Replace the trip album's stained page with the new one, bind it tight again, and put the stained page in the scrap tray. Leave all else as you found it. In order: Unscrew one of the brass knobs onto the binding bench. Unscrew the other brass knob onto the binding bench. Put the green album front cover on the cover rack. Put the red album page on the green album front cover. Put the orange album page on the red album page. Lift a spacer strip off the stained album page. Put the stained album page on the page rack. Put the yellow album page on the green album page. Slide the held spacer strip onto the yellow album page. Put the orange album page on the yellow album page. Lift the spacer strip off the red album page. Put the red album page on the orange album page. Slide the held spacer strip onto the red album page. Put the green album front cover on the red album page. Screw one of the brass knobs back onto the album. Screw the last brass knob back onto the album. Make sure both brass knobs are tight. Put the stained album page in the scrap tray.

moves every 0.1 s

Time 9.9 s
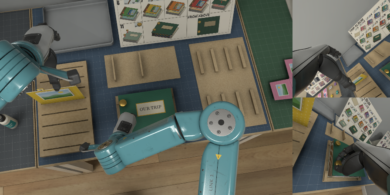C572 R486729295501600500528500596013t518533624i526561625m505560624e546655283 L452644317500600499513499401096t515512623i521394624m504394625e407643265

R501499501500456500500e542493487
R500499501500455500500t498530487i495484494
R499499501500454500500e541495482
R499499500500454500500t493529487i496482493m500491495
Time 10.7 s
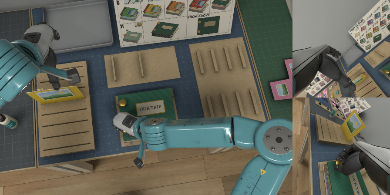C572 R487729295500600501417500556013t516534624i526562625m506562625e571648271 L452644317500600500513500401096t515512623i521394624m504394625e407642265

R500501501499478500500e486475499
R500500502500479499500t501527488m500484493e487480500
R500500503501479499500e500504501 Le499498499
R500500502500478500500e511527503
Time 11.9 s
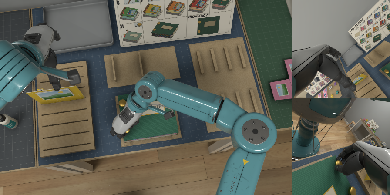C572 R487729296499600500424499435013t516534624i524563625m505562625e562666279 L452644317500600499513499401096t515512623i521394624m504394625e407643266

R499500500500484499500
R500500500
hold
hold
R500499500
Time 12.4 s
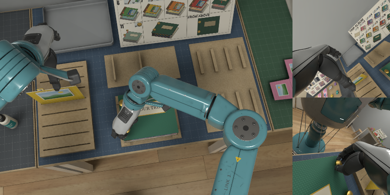C572 R486729296499600500433499425013t515534624i524562625m505562625e559667281 L452644317500600499513499401096t515512623i521394624m504394625e407643265

R500498500
Rt501528488i497482493
R500498500
R500498500
hold
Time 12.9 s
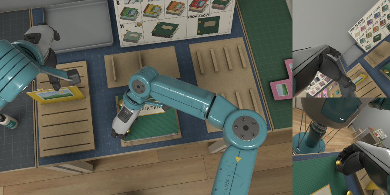C572 R486728296499600500433500425013t515534624i525562625m505562625e559667281 L452644317500600499513499401096t515512623i521394624m504394625e407643265

hold
hold
R500500499
R500501500
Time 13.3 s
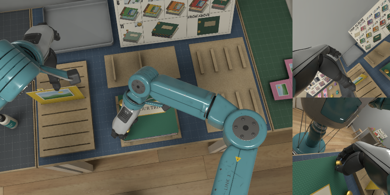C572 R486729296499600500433500425013t515534624i525561625m505562625e559667281 L452644317500600499513499401096t515512623i521394624m504394625e407643265

R500501500
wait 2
Rt500515495i497491497m500492497
Rt500499500i500499500m500499500
Ri500501500m500501500
Rt500499500i500502500m500502500
Rt500499500i500502500m500502500
Rt500498500i500502500m500502500
Rt500490500i499508500m501509500
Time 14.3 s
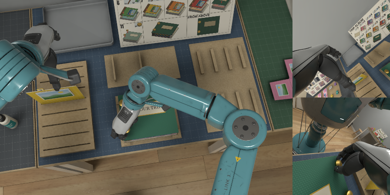C572 R486729296499600500433500425020t515531624i526565626m505565625e559667281 L452644317500600499513499401096t515512623i521394624m504394625e407643265

Rt500490500i499511499m501512499
Ri498508500m501508500
Ri499502500m501501500
hold
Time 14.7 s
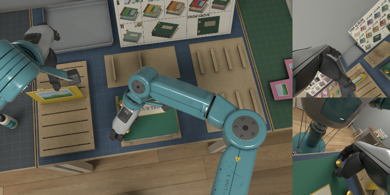C572 R486729296499600500433500425039t515521624i524575625m506575625e559667281 L452644317500600499513499401096t515512623i521394624m504394625e407643265

Rm500498500
R500500500500505500500
R500500500500513500500
R501500500500524500500
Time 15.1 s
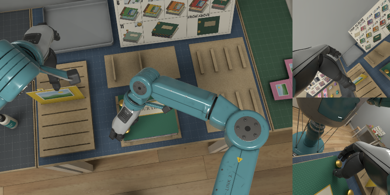C572 R486729296500600500427500431037t515521624i524573625m506573625e561667280 L452644317500600499513499401096t515512623i521394624m504394625e407643265

R501500500500536500500e527490487
R500500500501543500500
R500499499501545500500
R500499499500541501500e515475487
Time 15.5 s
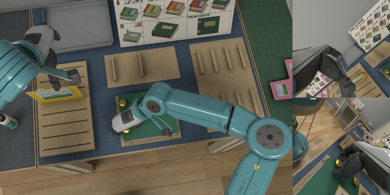C572 R487729296501600501401501483037t515521624i524573625m506573625e571661274 L452644317500600499513499401096t515512623i521394624m504394625e407643265

R500499499500534501500e504469491
R500500499500529501500
R500500499499527500500e498480496
R500500498499527500500e503500498
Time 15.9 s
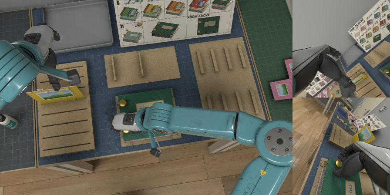C572 R487729295501600501404500528037t515521624i524573625m506573625e572650271 L452644317500600499513499401096t515512623i521394624m504394625e407643265

R500500500500528500500e509518499
R500500501500531500500
R500498500501537500500
R499500499501542500500
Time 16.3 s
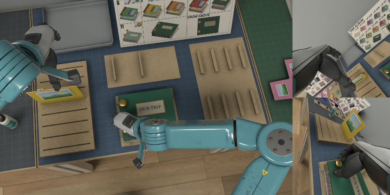C572 R487729295501600500426501568037t515521624i524573625m506573625e573657272 L452644317500600500513500401096t515512623i521394624m504394625e407643265

R499500502501545501500
R499500501501546501500e466506519
R499500499500545500500
R499501499500545500500e454500518
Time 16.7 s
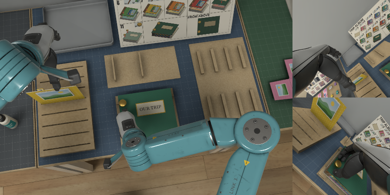C572 R486729295500600500483500599037t515521624i524573625m506573625e561660279 L452644317500600499513499401096t515512623i521394624m504394625e407642265

R499502500500545499500e452498516
R500501500500543499500
R500500500500535499500
R500501499500525499500e476499504
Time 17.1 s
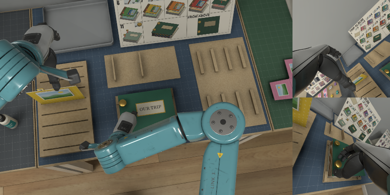C572 R486729295500600500542500591037t515521624i524573625m506573625e545662285 L452644317500600499513499401096t515512623i521394624m504394625e407643265

R500500500500513499500
R500500500
hold
hold
hold
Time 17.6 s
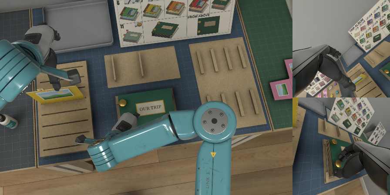C572 R486729295501600500552499585037t515521624i524573625m506573625e541661285 L452644317500600499513499401096t515512623i521394624m504394625e407643265

hold
Li501500500
Li502500500m501500500
Li502500500m502500500
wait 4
R500499500 Li501502501
R500494500500497500500 Lt500495501i501509501m500506500
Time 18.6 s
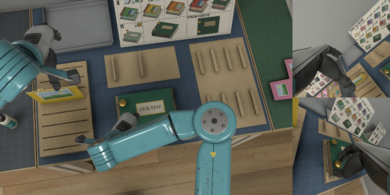C572 R486729295501600500552499586037t515521624i524573625m506573625e541660285 L452644317500600499513499401096t515512623i524395625m506394625e407643265

R501488500500494500500 Lt500489501i500514501m500512500
R502484500500490500500 Lt500489501i500512500m500512500
R504483501500486500500 Lt500487500i500510500m500512500
R505488501501484501500 Lt500488500i500511500m500512500
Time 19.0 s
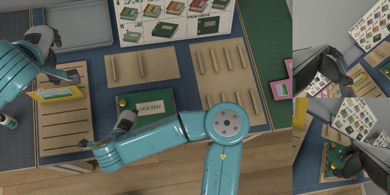C572 R487722295501600501536499593037t515521624i524573625m506573625e546656283 L452644317500600499513499401071t515497624i524412626m506409625e407643265

R505495501503483502500e524493493 Lt500488500i500511500m500512500
R505499501504482503500 Lt500488500i500510500m500512500
R506499501504482503500 Lt500494500i500502500m500503500
R506500502504482503500 Lt501477496i499511498m500510497
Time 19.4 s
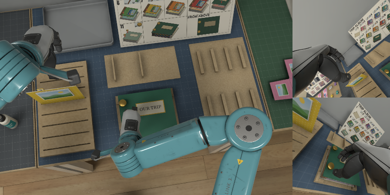C572 R489721296496600506511494599037t515521624i524573625m506573625e557655280 L452644317500600499513499401049t515485624i524422626m506420625e407642265

R507500504504482503500 Lt500499500i500502500m500503500
R507500504504482503500 Lt500494499i500505499m500505499
R507499504504482503500 L501501499t499508501i501497500m501499501
R507499505504482503500e532503481 L503505498e497501500
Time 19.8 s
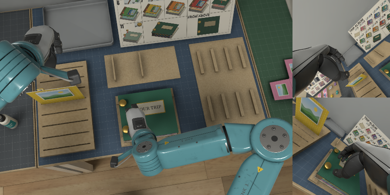C572 R492721298490599510485488598037t515521624i524573625m506573625e570657274 L452645317500600499513499401039t515480624i524426625m506425624e407643265

R508500506504482503500 L506511495500501500500t500504501i500497501e494501500
R509500506504482503500 L510517492e490502500
R509500506504482503500 L513523489500501500500e489502500
R509501508503482503500e526505477 L515528488500502500500e489503499
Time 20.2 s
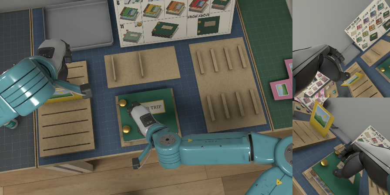C572 R495721301483598512460482590037t515521624i524573625m506573625e583660265 L457653314500600500512500401043t515482625i524424626m507424625e403644265

R509499509504482503500 L517529485e490501499
R510500507504481503500e518501480 L517531484499502500500e492500499
R510501509503481503500 L517534488499502500500e495499499
R510500511504482504500e511497486 L517532489499502499500e497496498
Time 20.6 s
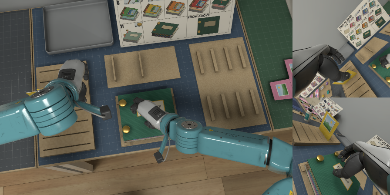C572 R499721305476596512438475574037t515521624i524573625m506573625e591660256 L464667308500600500508500400043t515482625i524424626m507424625e400644265

R510500509504483504500 L516531487500502499500e498496498
R508501508503486503500e500489496 L513528491500502500500
R505498506502488502500e496483500 L510522493
R505502502502490501500e492481504 L509523492499501500500e503511505
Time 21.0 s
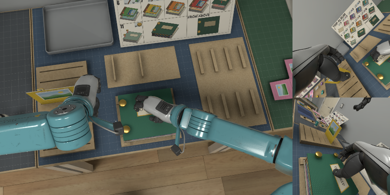C572 R502721307469595510425469559037t515521624i524573625m506573625e591655254 L469677303500600500506500400043t515482625i524424626m507424625e400643264

R506501508503493500500e496490502 L511525493499502499500
R506502510502494500500e505514497 L513531494
R504497504501494501500 L515530492501502500500
L515534489501502500500
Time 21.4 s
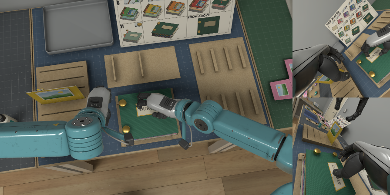C572 R505721309468594510421467552037t515521624i524573625m506573625e592657254 L475691300500600500503500400043t515482625i524424626m507424625e403649267

L514535492500502500500
L514537494499503500500
L514536494e510517506
Re500497501 L514535494500502500500
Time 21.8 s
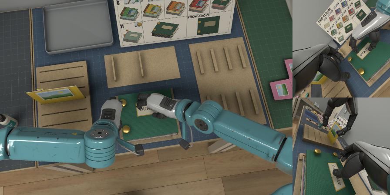C572 R504722309468594510421468552037t515521624i524573625m506573625e593658253 L481706297500600499500499400043t515482625i524424626m507424625e407657269

L512534495500502500500
R499497501501500501500 L511529496501502499500
R500501499 L509526496500502500500e507521502
L507520499
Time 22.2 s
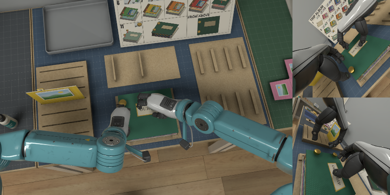C572 R504721309467594510421467552037t515521624i524573625m506573625e592657254 L485718295500600499497499400043t515482625i524424626m507424625e411665270

L505513500500501500500
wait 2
R500500500
hold
Rt501500500i500501500
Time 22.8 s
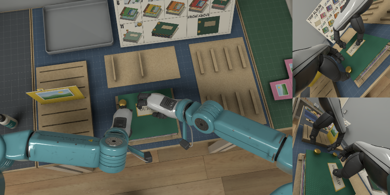C572 R504721309467594510421467552037t515521624i524573625m506573625e592657253 L486720295500600499497499400043t515482625i524424626m507424625e412667270

Rt518508500i501511501m500506502
Rt543528491i502537495m500527503
Rt551549475i502558480m499549497
Rt533562460i501554473m498562483
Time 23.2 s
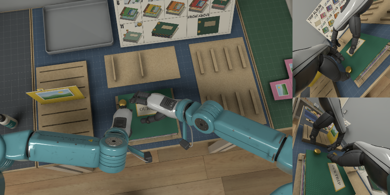C572 R504721309467594510421467552046t565554611i526620616m506611627e592657253 L486720295500600499497499400043t515482625i524424626m507424625e412667270

Rt501559456i500531480m498547480
Rt487538471
Rt493514488i500504496
Rt491504500i496490510m500492506
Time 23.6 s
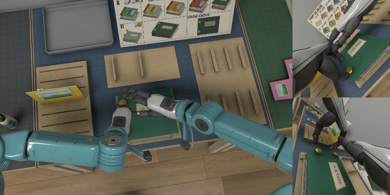C572 R504722309468594510421467551033t568596578i526640601m504646609e593658253 L486720296500600500498500400043t515482625i524423626m507424625e412667270

Rt489490507i491460525m499454517
Rt479476510i491427527m500411497
Rt467463505i495426514m502414464 Li500502500
Rt466461495i500446500m503447450
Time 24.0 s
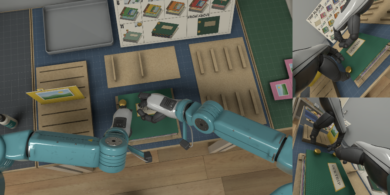C572 R504721309467594511421466551000t540567588i516565628m505551597e593657253 L486720295500600499497499400043t515482625i524424626m507424625e412667270

Rt477471494
Rt487486496i500491498 Li500499500
Rt495496496i500496499m500499496 Li500499500
Rt498498499i500498500
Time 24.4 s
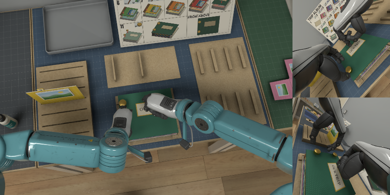C572 R504721309467594510421467552000t523546582i517550625m506543575e592657253 L486720295500600499497499400043t515482625i524424626m507424625e412667270

R500502500t498498498i500497499 L500502500
R500504500 L499505500
R500507500i500499500 L499508501
R500509500t500500499 L499509501
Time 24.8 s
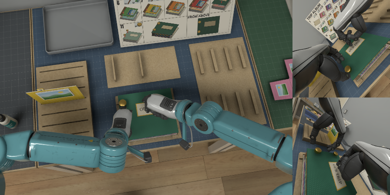C572 R504723309467594510421467552000t521544581i517547624m506543574e592658254 L486723296500600499497499400043t515482625i524424626m507424625e412669270

R500511500e500508502 L499511501
R500511500 L499512501
R501512501e500509501 L499512501e500504499
R501511500500500499500e500509501 L500509501
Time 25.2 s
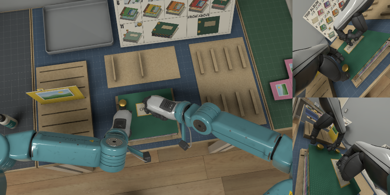C572 R504728310467594510421467552000t521544581i517548624m506543574e592661255 L486727296500600499497499400043t515482625i524424626m507424625e412671271

R501510499 L500507500
R501510500 L499506500
R500507501 L499503500
R500505500
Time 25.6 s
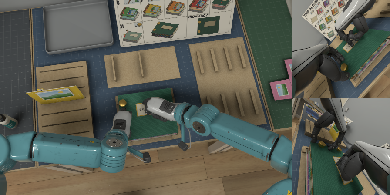C572 R505731310468594511421467552000t521544581i517547624m506543574e592664255 L485729296500600499497499400043t515482625i524424626m507424625e412672270

Re501506500
hold
hold
R500505499
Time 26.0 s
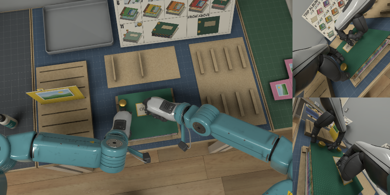C572 R504731310467594511421467551000t521544581i517547624m506543574e593665255 L485729296500600499497499400043t515482625i524424626m507424625e412673271

hold
hold
Lt500499500i500501500
Lt500494500i500506500m500504501
hold
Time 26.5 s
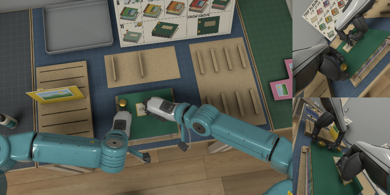C572 R504731310467594511421467552000t521544581i517547624m506543574e593665255 L486729296500600499497499400038t515480625i524427626m507426625e412673271

Lt500495500i500506500m500505500
Ri500501500 Lt500495500i500506500m500506500
Lt500496500i500506500m500506500
Ri500502501 Lt500495500i500506500m500505500
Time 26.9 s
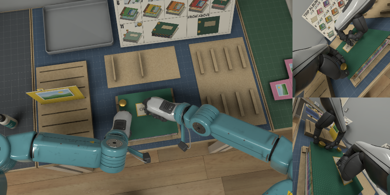C572 R504731310467594511421466552000t521544581i517547624m506543574e593665255 L486729296500600499497499400025t515474625i524434626m507433626e412673271

Ri499504501 Lt500495500i500506500m500506500
Lt500495500i500506500m500506500
Ri500502501 Lt500500499i500506500m500506500
Ri499505502 Lt500498499i500502499m500501499
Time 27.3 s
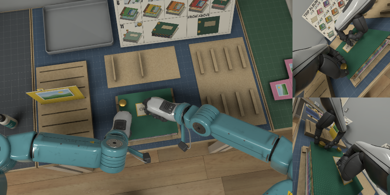C572 R505731310467594511421467552000t521544581i517548624m506543574e593665255 L486729296500600499497499400019t515473625i524440626m507438626e412673271

Ri499504501 Lt501482495i499508497m499507497
Ri500501500 Lt503468488i497514494m499513493
Ri500499500 Lt504460482i497519492m498518491
Ri500499500
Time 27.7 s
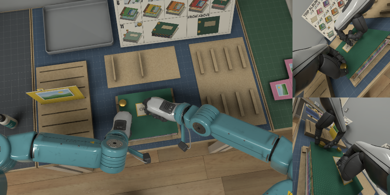C572 R504731310467594511421467551000t521544581i517548624m506543574e593665255 L486730296500600499497499400013t515469624i525441625m505441624e412673271

hold
Li494518492m501514493
Ri500501500 Lm502513493
L500498502
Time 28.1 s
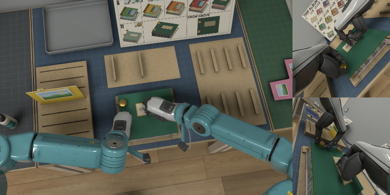C572 R504731310467594511421466552000t521544581i517547624m506543574e593665255 L486730296500600499497499400013t514469624i524440625m504442624e412673271

Ri500500499 L500498502
Ri500502500 L500497502
Ri499503501 L500496502
L500495502
Ri501496499 Lt506464483i496520491
